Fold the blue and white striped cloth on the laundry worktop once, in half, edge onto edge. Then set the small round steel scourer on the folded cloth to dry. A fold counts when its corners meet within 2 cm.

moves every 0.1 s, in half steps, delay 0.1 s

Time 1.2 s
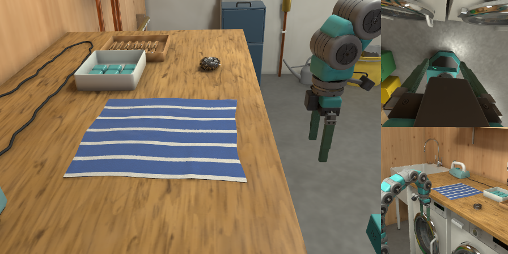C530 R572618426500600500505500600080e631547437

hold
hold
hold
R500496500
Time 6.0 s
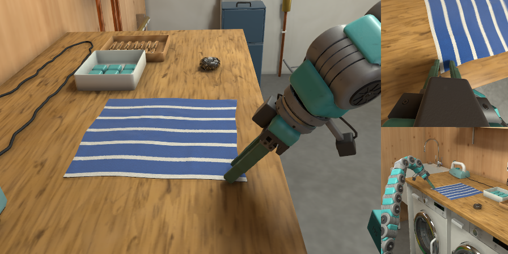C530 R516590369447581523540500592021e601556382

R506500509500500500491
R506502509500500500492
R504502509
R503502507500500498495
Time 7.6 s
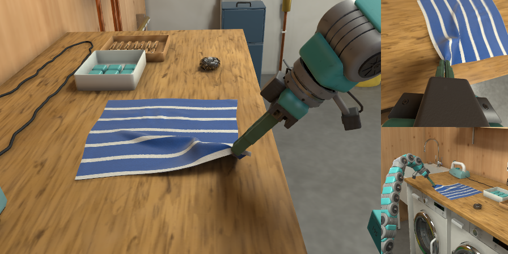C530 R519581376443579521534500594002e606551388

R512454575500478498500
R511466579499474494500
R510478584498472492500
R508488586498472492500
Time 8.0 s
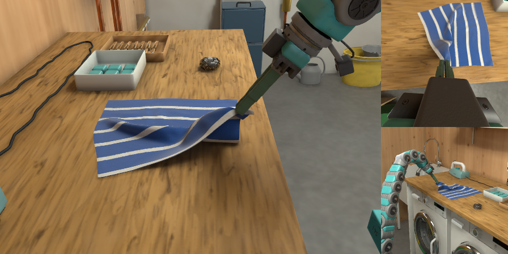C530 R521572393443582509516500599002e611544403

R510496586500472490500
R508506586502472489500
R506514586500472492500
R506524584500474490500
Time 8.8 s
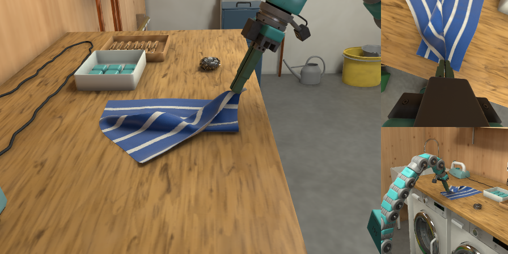C530 R523580426456589490478500597002e608543436

hold
hold
hold
hold
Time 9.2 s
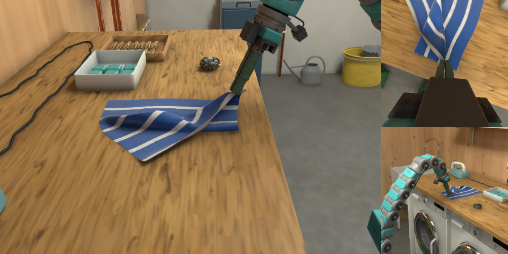C530 R523582428458590489476500597002e608543438

hold
R503498504
hold
hold
R502498502
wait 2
R502498502500498500500
R501506506502496498500
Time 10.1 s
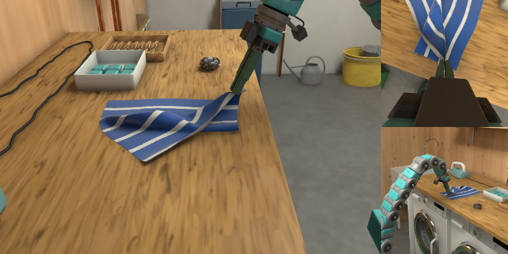C530 R523582428458590489476500597002e608543438

R498522513501496494500
R497534517502494489500
R495534517504494489500
R496524513502496491521
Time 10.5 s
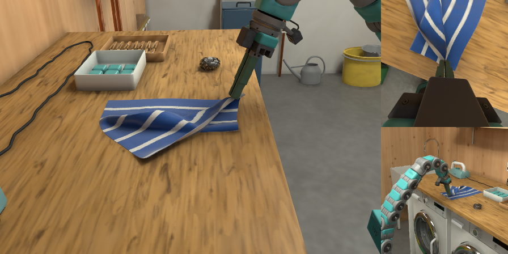C530 R523586430462592489473500596002e605545439

R500512508
hold
R502498502
hold
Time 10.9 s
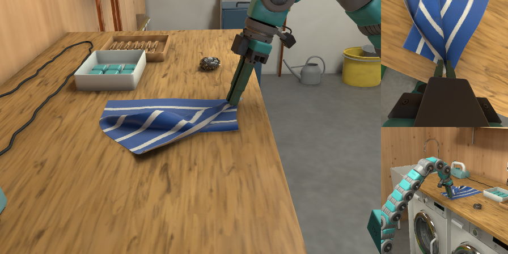C530 R522590432466593489471500596012e602546439

hold
R502488500498502502500
R500468498497508507500
R493456487498516513500
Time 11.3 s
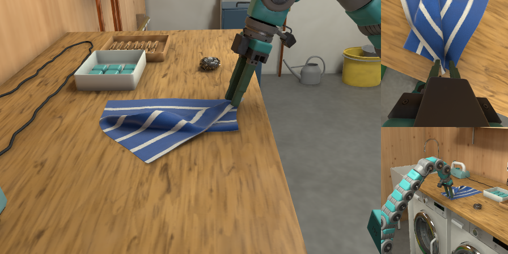C530 R522589432465593489472501596023e602546439

R484456470498522519500
R471464453496520521500
R454476440496516519500
R440486430497514517500
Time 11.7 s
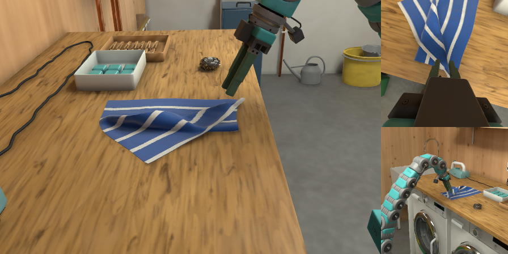C530 R518580425453588493485500599023e605544433

R435488427499510516500
R438492431499508515500
R440494430499508515500
R437494429499508515500
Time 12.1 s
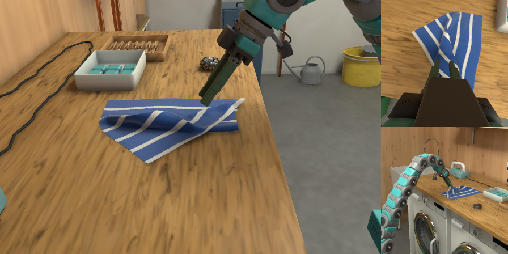C530 R504578409444583497494500600023e596547420

R439498428499508516500
R439508428499508516500
R444518431499508516500
R447526437499506515500
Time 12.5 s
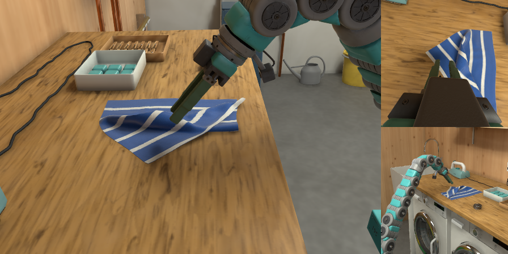C530 R490578393436577501500500600023e586555406

R460524451498504513500
R470520463500504510500
R481516473499502506500
R487512486499500504500
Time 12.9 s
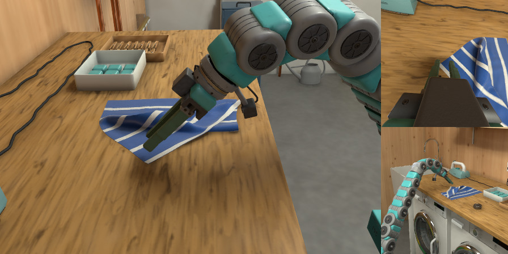C530 R481584381430571504505500600023e581561397

hold
R500498502500500502500
hold
hold
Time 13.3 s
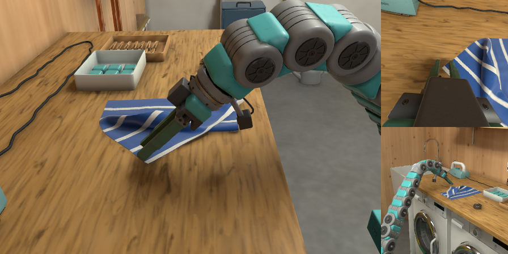C530 R479586379429570504505500600023e581562396

R502504502500500498500
R505512503499500496500
R505514503499502496500
R505514503499502496500
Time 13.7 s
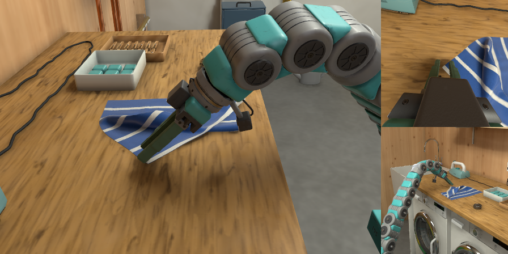C530 R479587379430571504505500600023e581562396

R502514502499500496500
R503512504
hold
hold
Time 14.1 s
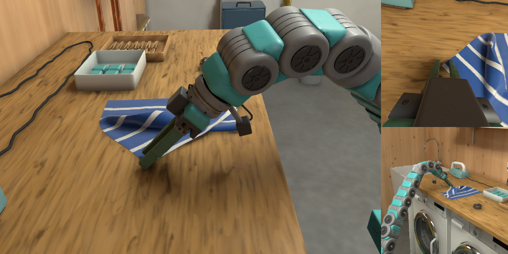C530 R479590380431572504506500600023e581562397

R501504504500500498492
R502504508
R502504510500500498486
R502504512
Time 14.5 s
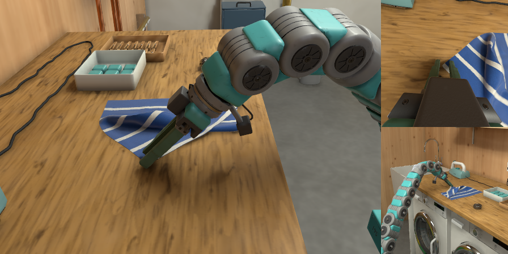C530 R479590380431572504506500600023e581562397

R502504512500502500477
R502504508
R500502502500500498500
R500502502
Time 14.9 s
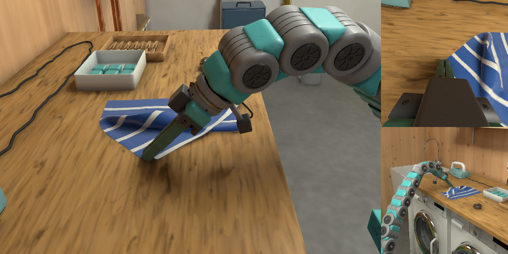C530 R480590382431572504506500600001e582561398

hold
hold
R502500502
hold
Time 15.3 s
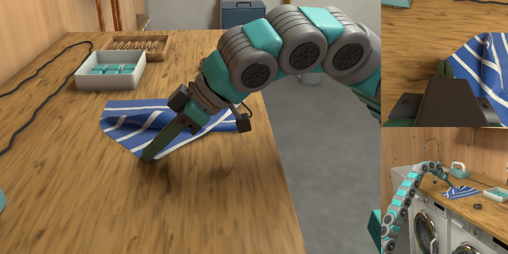C530 R479590382431573504506500600001e581561398

hold
hold
R498482513501500504500
R492460524502500510500
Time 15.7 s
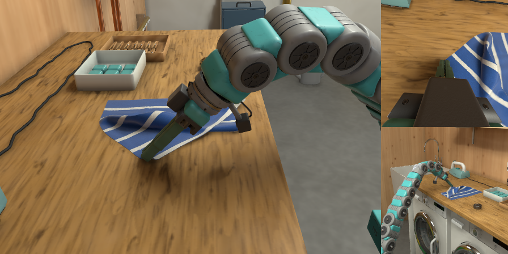C530 R479590382431573504506500600001e581561398

R485442540501500514500
R480432553501500516500
R475432562501500518500
R474438566502500520500
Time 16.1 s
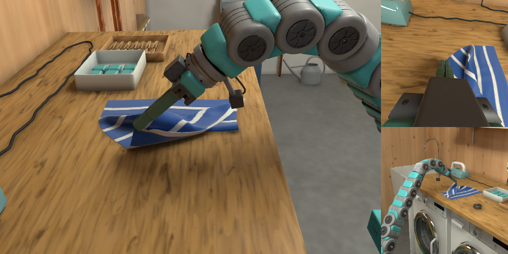C530 R475577392424565505506500600001e581560402

R471450573501500518500
R470460579501498516500
R467472582501498516500
R465478582501500514500
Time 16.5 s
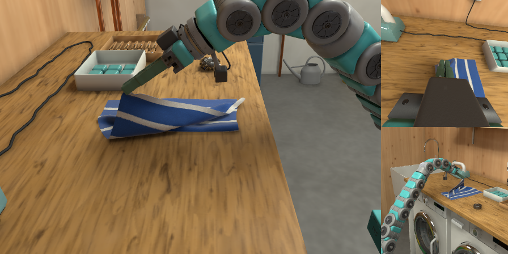C530 R468568408417555505505499600001e580558412

R465486584500500510500
R467494582500500508500
R469510581
R470526577
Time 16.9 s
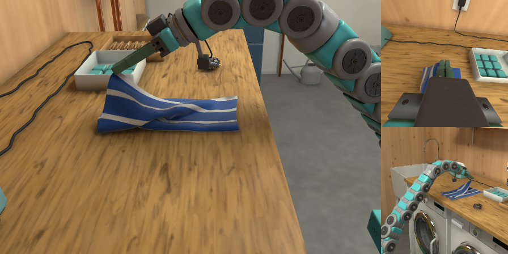C530 R460566426413550505505500600001e575561422

R473534562500500500500
R480532547500500498500
R489528529499500496500
R493520518
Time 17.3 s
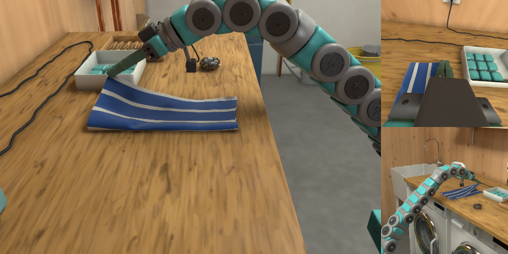C530 R455574439414551505505500600001e569566430

R498508511
hold
hold
hold
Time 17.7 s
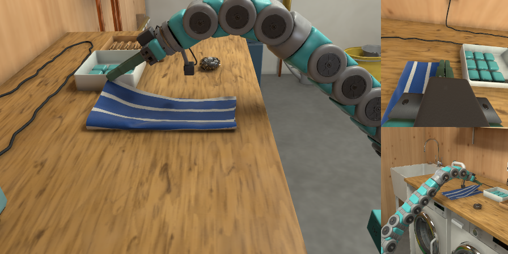C530 R454576440415552505505500600001e568567432

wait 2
R498508509500500498500
R494518513
R491528516501502496500
R491534516501502494500
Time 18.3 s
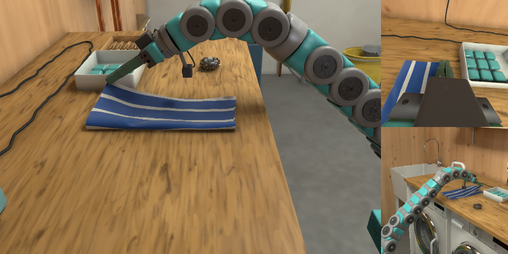C530 R453579442415553505506500600001e567568433

R490536512499500494500
R494528509499500496500
R497518505499500496500
R498514500499500496522
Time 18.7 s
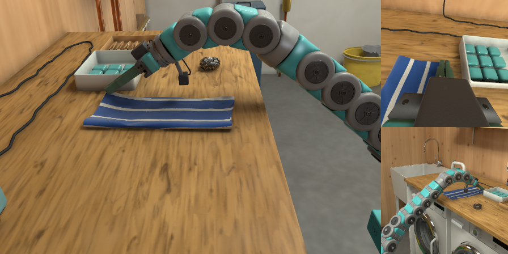C530 R451586444418557505506500600001e564571434

hold
R502498502
hold
hold
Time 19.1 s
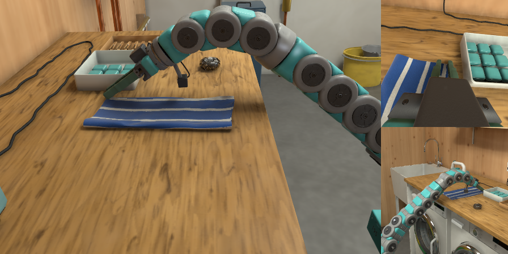C530 R450588444419558505506500600021e563572434

hold
R504494501
R515476501500500502500
R529456503
R556446507500500498500
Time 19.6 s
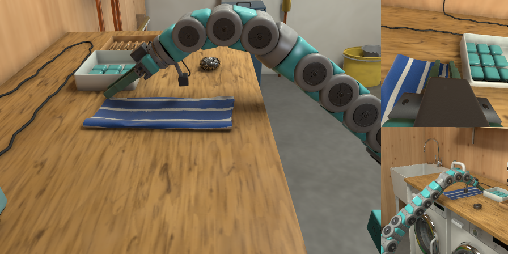C530 R451586444418557505506500600023e564571434

R578450515498502492540
R595460529499504484540
R597480540498506478540
R596490553497510476540
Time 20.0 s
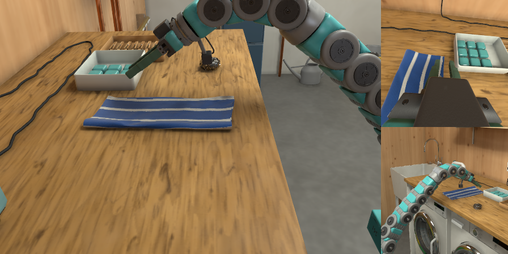C530 R467575447421561506508499600024e577560436

R594496563497512474540
R587500569495512476537
R583502574496514478500
R582502578497516482500
